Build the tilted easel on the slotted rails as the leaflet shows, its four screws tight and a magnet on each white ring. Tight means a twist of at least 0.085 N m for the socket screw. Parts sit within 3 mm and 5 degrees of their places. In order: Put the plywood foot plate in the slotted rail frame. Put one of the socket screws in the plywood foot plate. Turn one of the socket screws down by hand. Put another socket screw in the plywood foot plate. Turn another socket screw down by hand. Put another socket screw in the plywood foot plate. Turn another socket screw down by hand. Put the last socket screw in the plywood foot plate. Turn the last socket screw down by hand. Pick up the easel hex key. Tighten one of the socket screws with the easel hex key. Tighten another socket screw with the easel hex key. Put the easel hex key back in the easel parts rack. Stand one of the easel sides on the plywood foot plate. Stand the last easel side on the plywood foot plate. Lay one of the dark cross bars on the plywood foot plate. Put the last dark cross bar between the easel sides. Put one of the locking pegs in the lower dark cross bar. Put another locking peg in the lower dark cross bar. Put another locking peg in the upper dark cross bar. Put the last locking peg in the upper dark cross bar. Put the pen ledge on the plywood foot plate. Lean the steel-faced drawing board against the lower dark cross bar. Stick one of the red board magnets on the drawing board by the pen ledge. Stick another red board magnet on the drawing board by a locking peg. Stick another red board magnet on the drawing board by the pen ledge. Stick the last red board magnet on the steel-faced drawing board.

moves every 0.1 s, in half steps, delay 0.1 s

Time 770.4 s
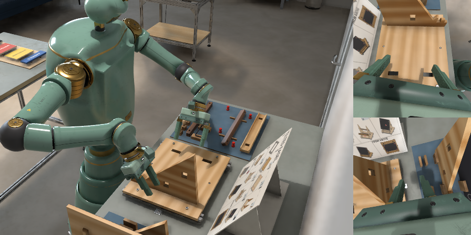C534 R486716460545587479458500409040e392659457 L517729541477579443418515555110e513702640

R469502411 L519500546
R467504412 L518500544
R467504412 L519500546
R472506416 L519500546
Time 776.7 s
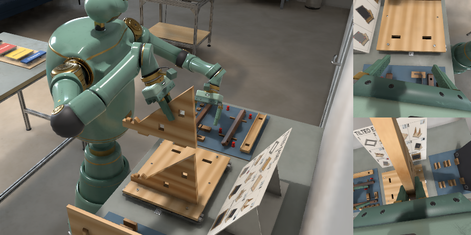C534 R502666493545587478457500410015e429647458 L533729577476579443418515555110e511699670

hold
R500494500
hold
hold
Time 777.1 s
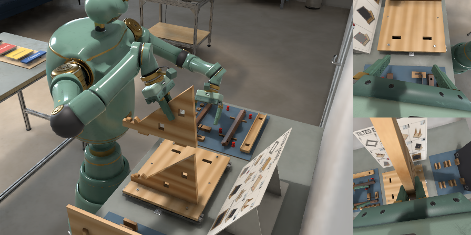C534 R502666493545587479458500409015e429647458 L533729577476579443418515555110e511699670

R500498500
hold
hold
hold
R513494538
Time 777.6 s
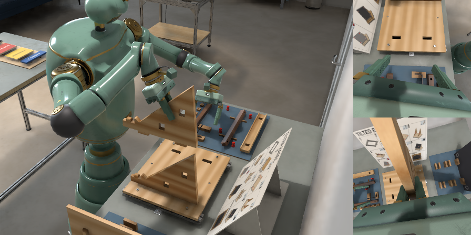C534 R502666493545587479458500409015e429647458 L533729577476579443418515555110e511699670

R528490574
R535492591
R536496588500500500500
R536498583
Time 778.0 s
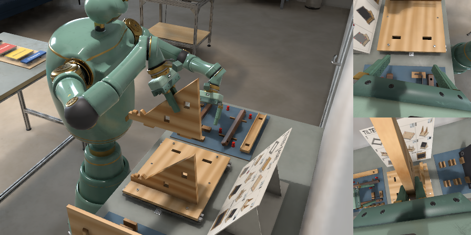C534 R507665505545587478457500410015e440641463 L533729577476579443418515555110e511699670

R537498580
R536508578
R534522577
R534534572
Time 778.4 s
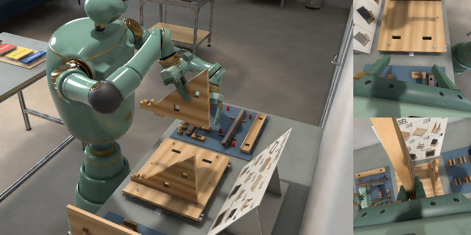C534 R515666522545587478457500410015e455635473 L533729577476579443418515555110e511699670

R534542567e557524547
R534550559 Le498500501
R533556551
R522562533
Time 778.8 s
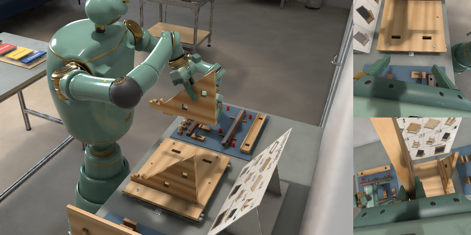C534 R523676536544587478457499410015e467639483 L533729577476579443418515555110e512700670

R512582516e522568509
R512586506
R510588507
R510588510
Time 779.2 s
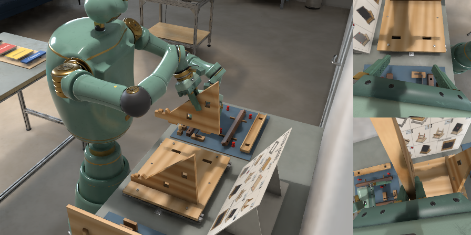C534 R526689541545587478457500410015e473650487 L533729577476579443418515555110e511699670

R509588508
R506580505
R502566503
R501554502e497548502
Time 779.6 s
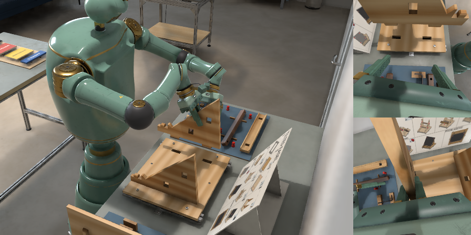C534 R529709543545587478457500410015e474663489 L533729577476579443418515555110e511699670

R498546501
R497534500
R499522498
R499510498
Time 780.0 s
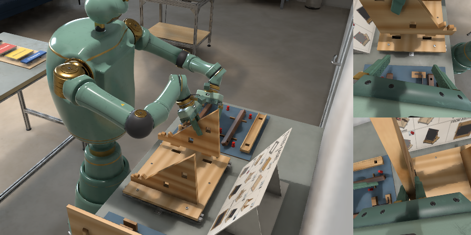C534 R529720543545587479457500410015e474671489 L533729577476579443418515555110e511699670

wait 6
R497498500
hold
hold
hold
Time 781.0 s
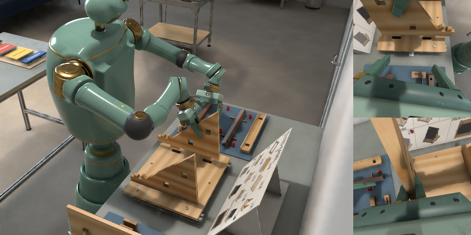C534 R529721543545587479457500410015e473672489 L533729577476579443418515555110e511699670

R502506499
R502514496
R502518496
R500518497
R500510500
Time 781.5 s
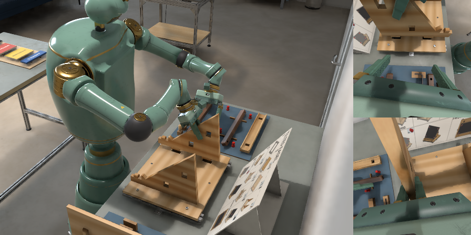C534 R530724542545587479457500410015e473674489 L533729577476579443418515555110e511699670

hold
hold
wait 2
R500500500
R500502500
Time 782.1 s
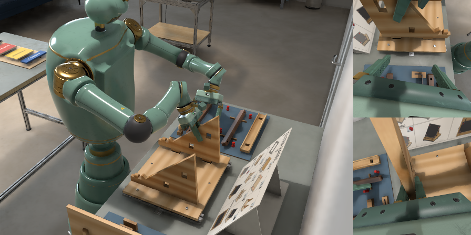C534 R530726542545587479457500410015e472675489 L533729577476579443418515555110e511699670

R499504498
R497506500
R497506500
R498506501
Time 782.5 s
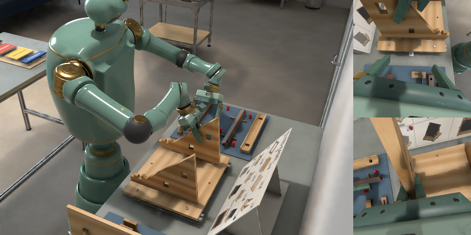C534 R530727542545587479457500410015e472676489 L533729577476579443418515555110e511699670

R498506501
R498504501
R498504501
R498504501
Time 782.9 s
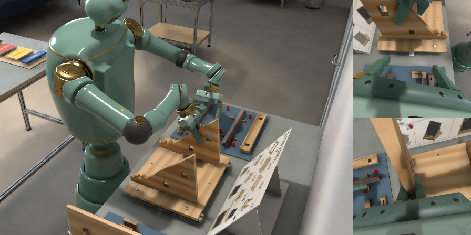C534 R530728542545587479457500410015e472677489 L533729577476579443418515555110e511699670

R498504501
R498506501
hold
R498498501
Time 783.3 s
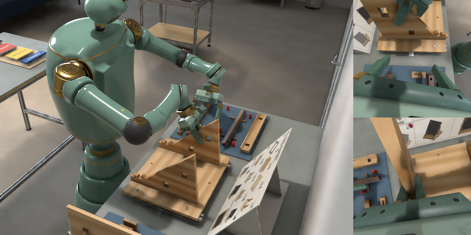C534 R530729542545587479457500410015e472677489 L533729577476579443418515555110e511699670

hold
hold
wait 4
R498504501
R498508501
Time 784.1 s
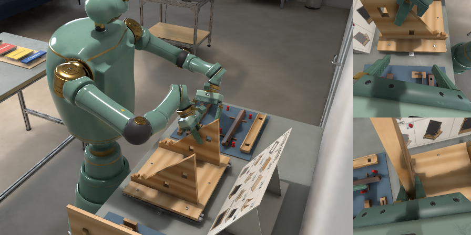C534 R530729542545587479457500409015e472677489 L533729577476579443418515555110e511699670

R498510501
R498512501
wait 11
R489492506500500500525
R480472510
